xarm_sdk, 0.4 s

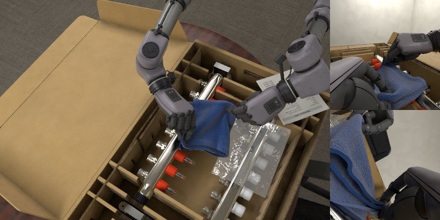R 710 10 125, 60 34 -72, 1 90 44, 0, tips 14 47 124, 22 62 126, 5 45 62, -12 43 56, -28 40 51. L 562 97 129, 6 -64 -77, -98 12 -18, 0, tips 11 -44 123, 22 -60 125, 5 -45 63, -12 -43 56, -28 -40 51. Base. Camera 974 193 883, -36 -31 -88, -53 84 -8
right.set_servo_cartesian([709.8, 9.7, 125.5, 148.7, 32.7, 161.3])
right.set_gripper_position(0)
right.move_thumb(14.3, 46.6, 124.1)
right.move_index(21.8, 62.5, 125.9)
right.move_middle(5.0, 44.9, 62.4)
right.move_ring(-11.8, 42.6, 55.5)
right.move_little(-27.7, 40.1, 50.6)
left.set_servo_cartesian([561.7, 96.6, 128.9, -166.9, -37.9, -105.2])
left.set_gripper_position(0)
left.move_thumb(11.4, -43.8, 122.9)
left.move_index(21.6, -59.9, 125.0)
left.move_middle(5.0, -44.7, 62.6)
left.move_ring(-11.8, -42.7, 55.8)
left.move_little(-27.7, -40.1, 51.1)
base.move(0.0, 0.0, 0.0)

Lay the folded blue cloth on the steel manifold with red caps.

right.set_servo_cartesian([709.4, 7.9, 126.3, 148.8, 32.7, 161.4])
right.set_gripper_position(4)
right.move_thumb(15.3, 41.6, 123.1)
right.move_index(21.3, 58.5, 123.9)
right.move_middle(5.0, 43.4, 67.4)
right.move_ring(-11.8, 41.6, 59.0)
right.move_little(-27.8, 39.1, 53.6)
left.set_servo_cartesian([561.5, 96.7, 128.9, -167.0, -37.9, -105.2])
left.move_thumb(16.0, -51.9, 120.2)
left.move_index(21.0, -49.6, 121.3)
